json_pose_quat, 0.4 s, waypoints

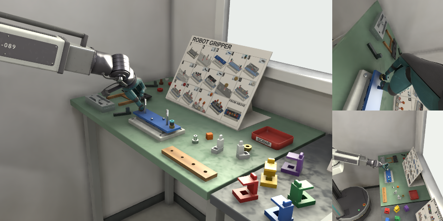R 645 -196 60, 39 -32 -86, 63 78 0, 5, tips 16 31 122, 15 66 123, 7 36 86, -9 32 78, -19 32 70. Base. Camera -282 -968 529, 76 53 -38, 58 -82 0
{"arm": {"position": [0.645, -0.196, 0.060], "rotation": [0.246, 0.322, 0.910, -0.087], "gripper": 0.005, "thumb": [0.016, 0.031, 0.122], "index": [0.015, 0.066, 0.123], "middle": [0.007, 0.036, 0.086], "ring": [-0.009, 0.032, 0.078], "little": [-0.019, 0.032, 0.070]}, "base": [0.000, 0.000, 0.000]}

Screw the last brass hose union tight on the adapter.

{"arm": {"position": [0.646, -0.196, 0.060], "rotation": [0.244, 0.322, 0.911, -0.084], "gripper": 0.000, "thumb": [0.015, 0.036, 0.122], "index": [0.016, 0.061, 0.122], "ring": [-0.009, 0.031, 0.077], "little": [-0.018, 0.032, 0.070]}}
